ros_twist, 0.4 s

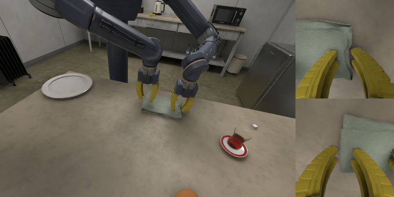R 480 122 35, 0 0 -100, 44 90 0, 33. L 555 274 10, -2 -4 -100, 35 93 -4, 31. Camera 1002 -21 453, -76 22 -62, 21 97 9

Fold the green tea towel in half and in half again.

right_twist: {linear: {x: 0.000, y: 0.000, z: 0.000}, angular: {x: 0.00, y: 0.00, z: 0.00}}
right_gripper: {position: 0.032}
left_twist: {linear: {x: 0.000, y: 0.000, z: -0.003}, angular: {x: 0.00, y: 0.00, z: 0.01}}
left_gripper: {position: 0.000}
